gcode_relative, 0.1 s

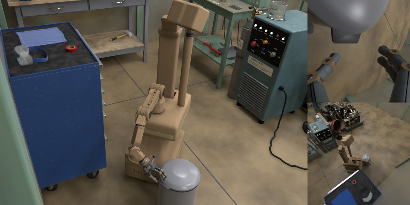R 466 164 408, 11 74 -66, 8 66 75, 59, tips 0 -37 123, 10 36 123, -10 36 123. Camera 1528 416 1711, -78 -23 -58, -31 95 5

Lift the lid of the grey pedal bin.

G91 G1 X1.4 Y1.4 Z-8.3 A0.1 B-0.3 C-0.2 S59.9
